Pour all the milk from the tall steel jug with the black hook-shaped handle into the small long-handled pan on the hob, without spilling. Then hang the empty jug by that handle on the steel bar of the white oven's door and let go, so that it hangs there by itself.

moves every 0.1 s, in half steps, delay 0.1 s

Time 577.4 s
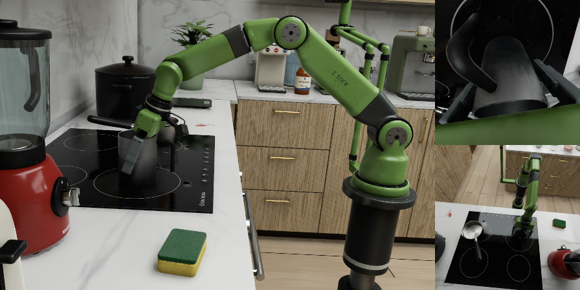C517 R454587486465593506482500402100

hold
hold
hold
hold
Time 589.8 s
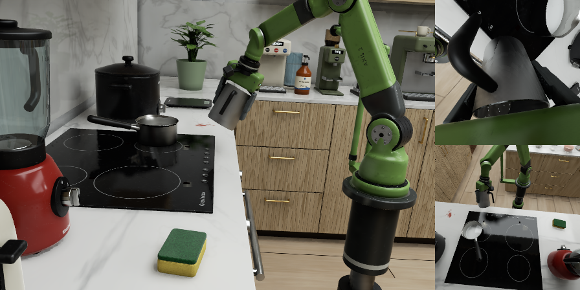C517 R516569561472594519419466547091

R602556460484536477500
R595564455481536481500
R585572453478538484500
R577580452478540488500
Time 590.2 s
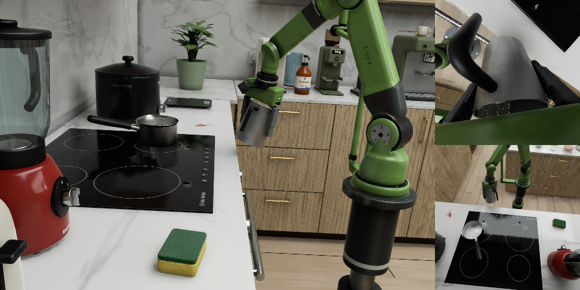C517 R536581553490599513430484570091

R567584452479540492500
R561588451478540496500
R550590454480540499500
R542594456482540501500
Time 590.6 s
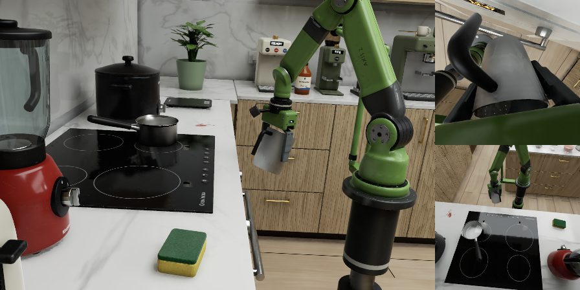C517 R550599543497600499453499588091

R530588465487538504500
R523578469489534506500
R516564476493530507500
R509550483495524505500
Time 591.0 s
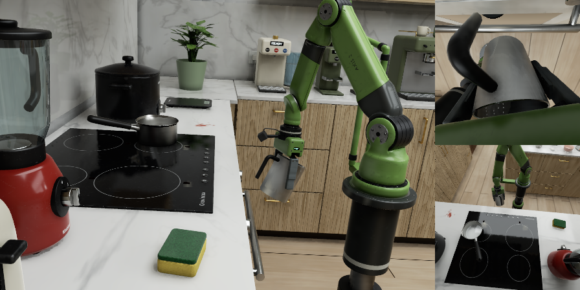C517 R556618536492599491478507597091

R506538487497518504500
R504530490497516504500
R501524492497514504500
R501522494497512504500
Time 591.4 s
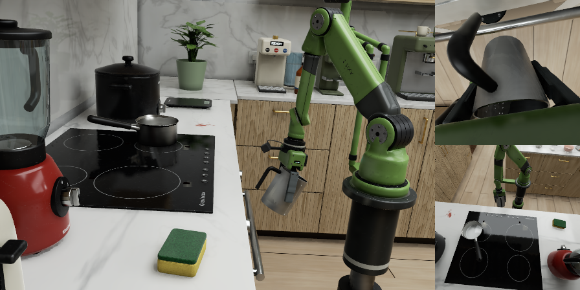C517 R557626534488599491491508599091

R501522494499512504500
R501520494499512504500
R499520494500510502500
R499522496500510502500
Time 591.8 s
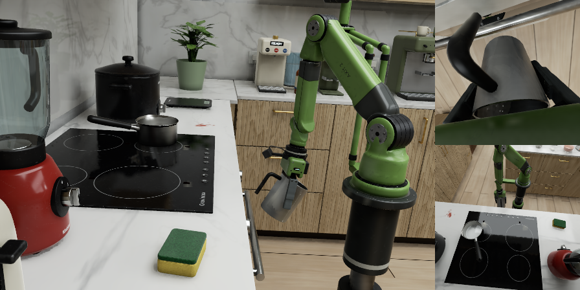C517 R557630533485599491499509600091

R499526494499512504500
R497530493499514504500
R493540493499514504500
R491550494501516504500
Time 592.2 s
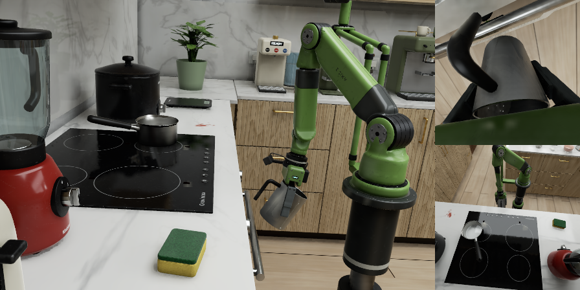C517 R557636532483598492507509599091

R488544496501512504500
R488532498500506502500
R492516499
hold
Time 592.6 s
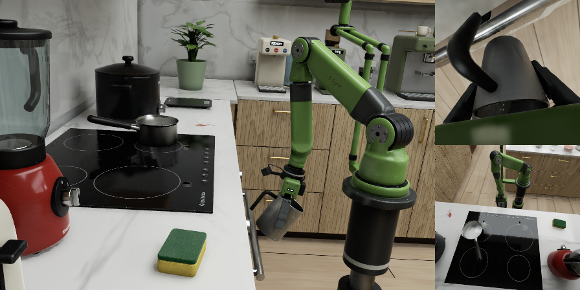C517 R554645531480598493515510598091

R500498500
hold
hold
hold
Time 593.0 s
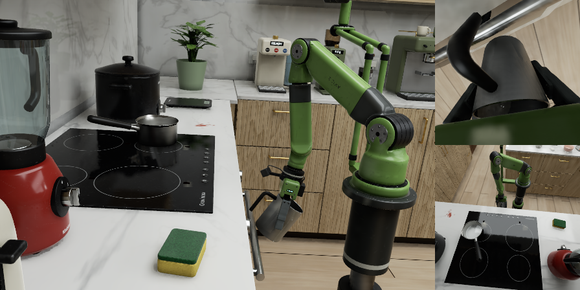C517 R554646531480598493515510598091

hold
hold
hold
hold
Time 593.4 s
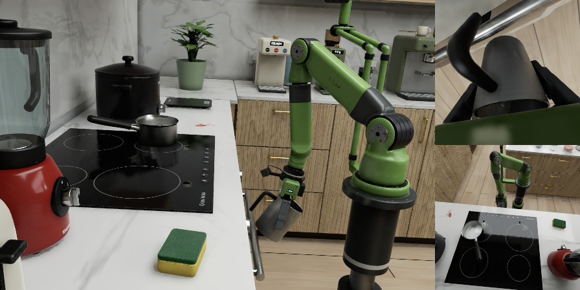C517 R554646531480598493515510598091

hold
hold
hold
hold
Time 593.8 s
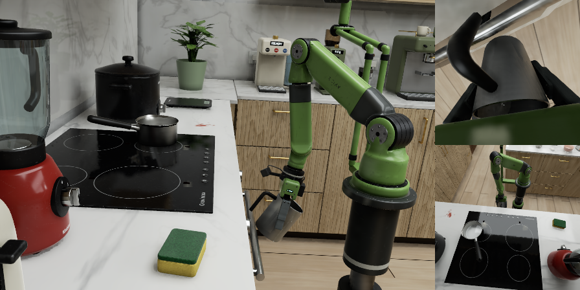C517 R554645531480598493515510598091

hold
hold
hold
hold
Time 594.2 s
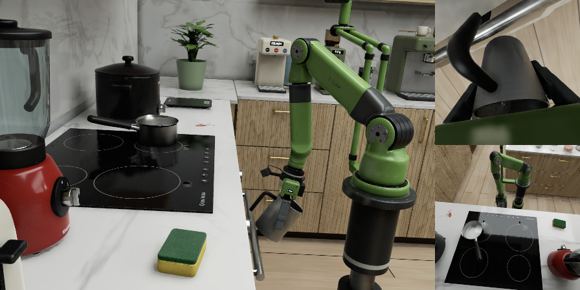C517 R554645531480598493515510598091

hold
hold
hold
hold
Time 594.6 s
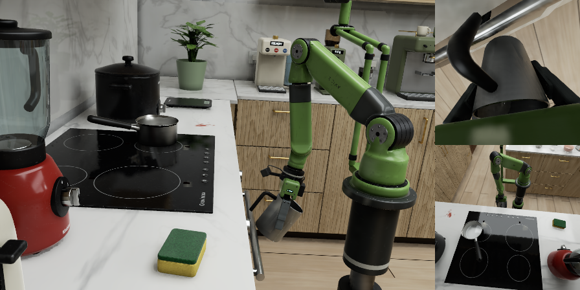C517 R554645531480598493515510598091

hold
hold
hold
R492510501502500500500
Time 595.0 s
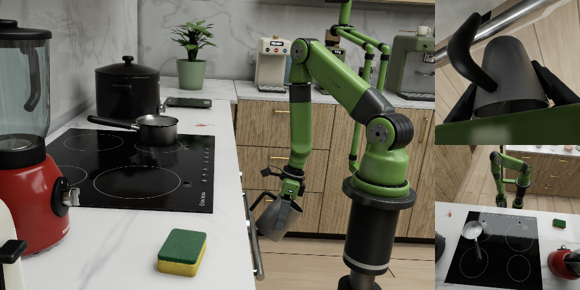C517 R554645531480598493515510598091

R486524500
R482532499
R480532499
R480530501
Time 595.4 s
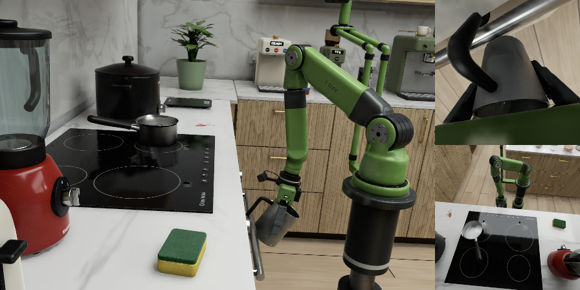C517 R551651531480598494515509599091

R480530501
R482528501
R482528499
R484526501500500498500
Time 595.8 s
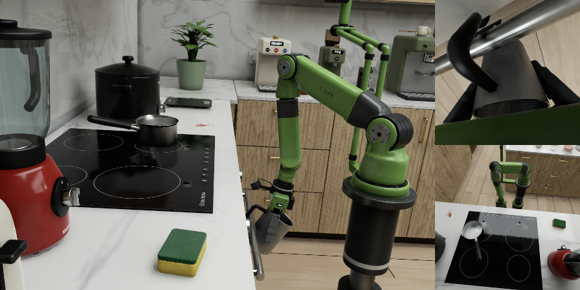C517 R547657531481598494515509599091

R488524500501500496500
R494520499501500494500
R496516499501498494500
R498510500
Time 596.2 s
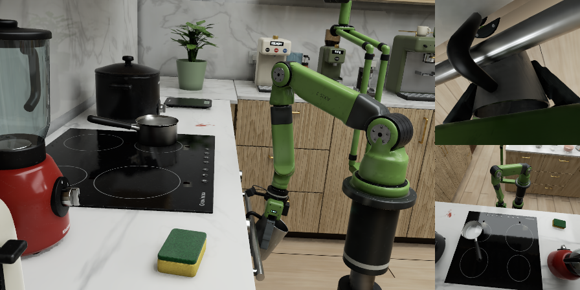C517 R545663530484599494515508599091

hold
hold
hold
hold
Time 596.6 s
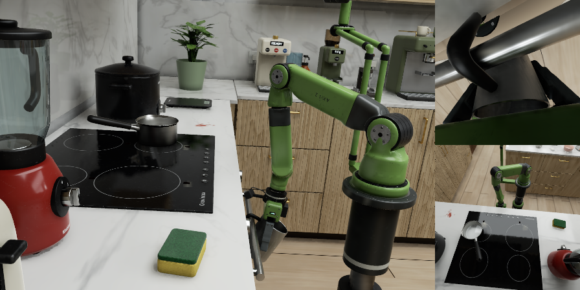C517 R545664531485599494514508599091

hold
hold
R500500500500502500514
hold
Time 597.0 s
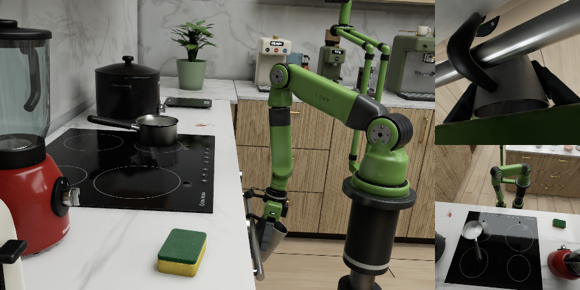C517 R545664531485599494514508599091

R500500500500500500500
hold
hold
R502488500
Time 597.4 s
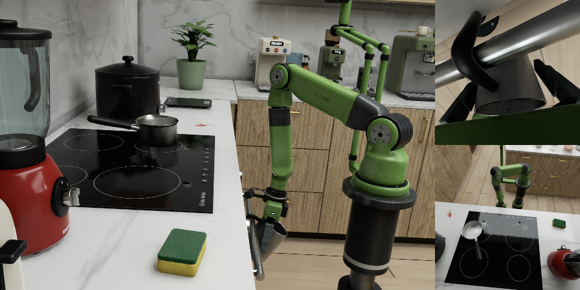C517 R545664531485599494515508599104

R506472501
R510452504
R513434504
R522416504
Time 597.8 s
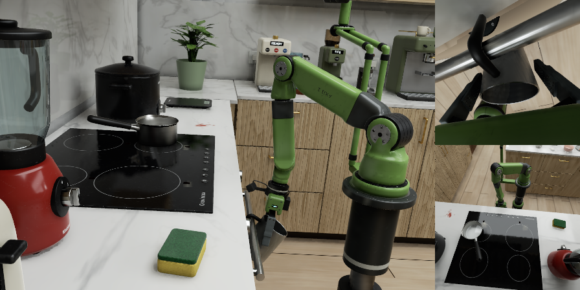C517 R546656531485599495515508599104

R530406503
R536412502
R538426500
R534446502
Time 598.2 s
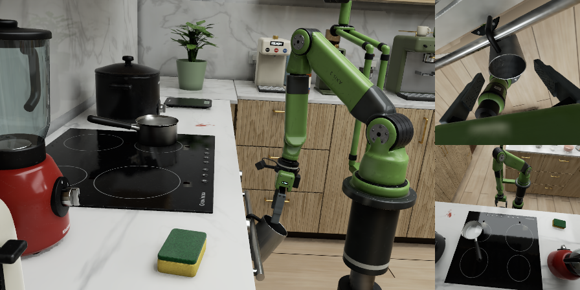C517 R552638532485599495515508599104

R526464500
R514484500
R506496499
hold
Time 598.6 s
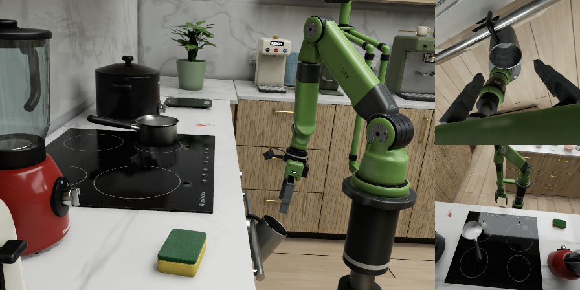C517 R557631532485599494515508599104

hold
hold
hold
hold
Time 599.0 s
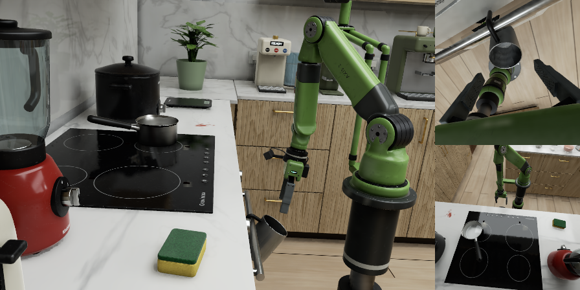C517 R557631532485599494515508599104

hold
hold
hold
hold
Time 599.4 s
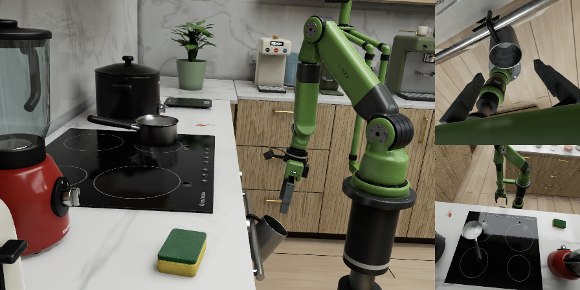C517 R557631532485599494515508599104

hold
hold
hold
hold
